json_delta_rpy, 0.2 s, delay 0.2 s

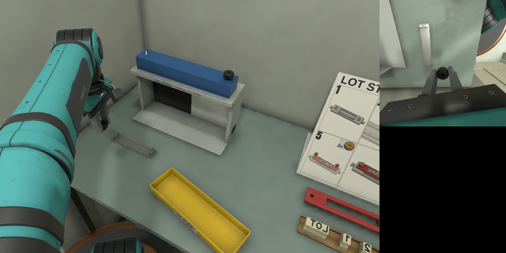R 298 137 128, 0 -1 -100, -100 -6 0, 27. Camera -112 -262 627, 68 24 -69, 34 -94 2

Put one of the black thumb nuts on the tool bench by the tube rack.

{"arm": {"position": {"x": 0.3, "y": -0.2, "z": -24.4}, "rotation": {"roll": 0.2, "pitch": 0.2, "yaw": -2.4}, "grip": 0.15}}
